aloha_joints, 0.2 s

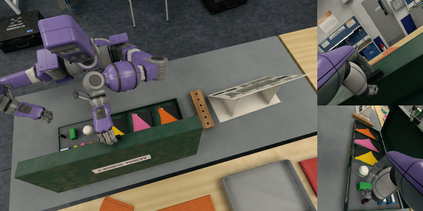R joints 120 86 -43 123 127 -87 -18, 358 -257 212, 0 0 -100, 42 91 0, 18, tips 15 30 124, 21 63 125, 4 63 125, -13 63 122. L joints 154 30 -75 101 62 -92 66, 589 58 349, 40 0 -91, -91 0 -40, 25, tips 15 -27 124, 21 -67 126, 3 -67 125, -12 -67 122. Torso joints 257. Base. Camera 782 226 1022, -37 8 -93, 27 96 -2
[2.696, 0.531, -1.312, 1.755, 1.082, -1.603, 1.149, 0.26, 0.015, -0.027, 0.124, 0.021, -0.067, 0.126, 0.003, -0.067, 0.125, -0.012, -0.067, 0.122, 2.091, 1.504, -0.757, 2.150, 2.208, -1.527, -0.306, 0.18, 0.015, 0.030, 0.124, 0.021, 0.063, 0.125, 0.004, 0.063, 0.125, -0.013, 0.063, 0.122, 0.257, 0.000, 0.000, 0.000]

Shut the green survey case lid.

[2.699, 0.538, -1.306, 1.782, 1.088, -1.619, 1.165, 0.25, 0.015, -0.027, 0.124, 0.021, -0.066, 0.126, 0.003, -0.066, 0.125, -0.012, -0.065, 0.121, 2.092, 1.505, -0.757, 2.150, 2.209, -1.527, -0.306, 0.18, 0.015, 0.030, 0.125, 0.021, 0.064, 0.126, 0.004, 0.063, 0.125, -0.013, 0.063, 0.122, 0.257, 0.000, 0.000, 0.000]
